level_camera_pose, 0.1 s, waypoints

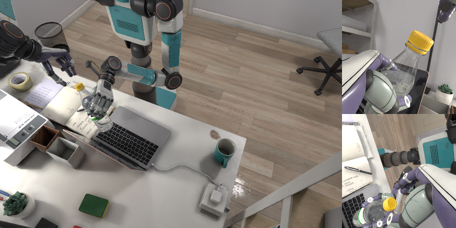R -357 578 537, 41 87 -27, 11 25 96, 48, tips 15 16 122, 24 79 123, 6 79 123, -9 31 78, -18 32 70. L -307 706 485, -54 48 -69, -51 47 72, 42, tips 15 -21 122, 21 -80 123, 5 -76 123, -13 -82 120, -28 -81 107. Camera 898, 2 83 55, 100 -2 0
R411645384541587473511525596048t500500500i500500500m500500500r500500500l500500500 L423676371446548431449547572042t500500500i500500500m500500500r500500500l500500500

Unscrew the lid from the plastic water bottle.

Rr500500499l500500501 L423676371446548431449546572027t503458481i500518498m500513496r500507499l502503501
